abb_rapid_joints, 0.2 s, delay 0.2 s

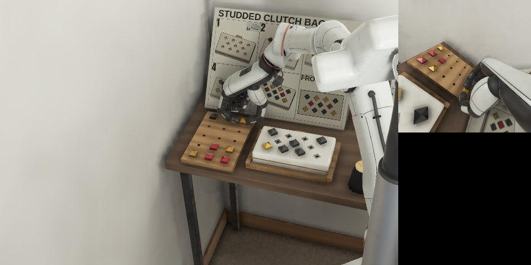R joints 7 36 83 24 63 -102, 712 48 1, -8 1 -100, 56 83 -4, 4, tips 24 47 155, 25 84 157, 9 61 105, -14 57 93, -30 55 85. Torso joints 355. Camera -431 504 1026, 73 -21 -65, -34 -94 -9
MoveAbsJ [7.1,36.3,83.2,24.3,63.1,-101.6], vmax, fine, tool0;
g_MoveTo 3.9;
Set_thumb [24.3,47.4,155.1];
Set_index [25.4,83.8,157.4];
Set_middle [8.7,61.3,105.1];
Set_ring [-13.8,57.2,93.3];
Set_little [-30.2,55.3,84.7];
Set_torso [355.0];

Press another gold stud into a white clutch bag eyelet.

MoveAbsJ [7.1,36.3,83.2,24.4,63.1,-101.7], vmax, fine, tool0;
g_MoveTo 0.0;
Set_thumb [25.3,53.0,152.0];
Set_index [26.4,78.9,154.4];
Set_middle [8.8,61.9,97.9];
Set_ring [-13.8,57.2,87.4];
Set_little [-29.2,56.4,78.8];
